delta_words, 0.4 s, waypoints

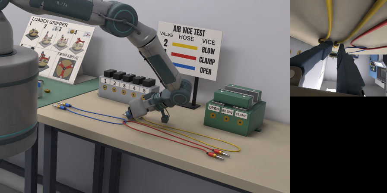R -7 588 1692, -72 56 42, -55 -8 -83, 18. Camera 607, 3 29 96, 100 -9 0

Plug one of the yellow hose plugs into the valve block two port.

R left 1 down 2 near 1 tipaway 0 close 9
